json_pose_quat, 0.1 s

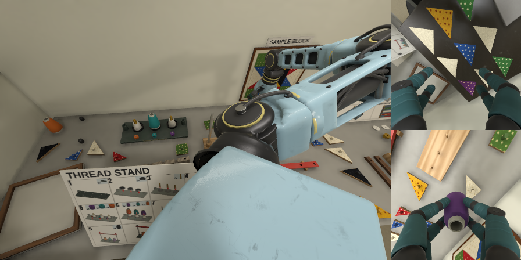R 55 -658 143, 0 0 -100, 91 -41 0, 21, tips 19 -17 130, 19 20 131, -19 20 130, -19 -19 130. L 434 315 313, 0 0 -100, 13 99 0, 80, tips 18 48 131, 19 -48 131, -19 -49 131, -19 48 131. Base. Head -64 52. Camera 84 -68 629, 27 -55 -79, -90 -44 0
{"right": {"position": [0.055, -0.658, 0.143], "rotation": [0.000, -0.840, -0.543, 0.002], "gripper": 0.021, "thumb": [0.019, -0.017, 0.130], "index": [0.019, 0.020, 0.131], "middle": [-0.019, 0.020, 0.130], "ring": [-0.019, -0.019, 0.130]}, "left": {"position": [0.434, 0.315, 0.313], "rotation": [0.001, 0.063, 0.998, 0.000], "gripper": 0.080, "thumb": [0.018, 0.048, 0.131], "index": [0.019, -0.048, 0.131], "middle": [-0.019, -0.049, 0.131], "ring": [-0.019, 0.048, 0.131]}, "base": [0.000, 0.000, 0.000], "head": [-1.111, 0.910]}

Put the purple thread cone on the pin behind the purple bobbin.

{"right": {"position": [0.105, -0.638, 0.148], "rotation": [0.000, -0.847, -0.532, -0.002], "gripper": 0.006, "thumb": [0.018, 0.000, 0.122], "index": [0.019, -0.010, 0.117], "middle": [-0.019, -0.007, 0.118], "ring": [-0.019, 0.007, 0.118]}, "left": {"rotation": [0.001, 0.063, 0.998, -0.001], "gripper": 0.081, "middle": [-0.019, -0.048, 0.131]}}
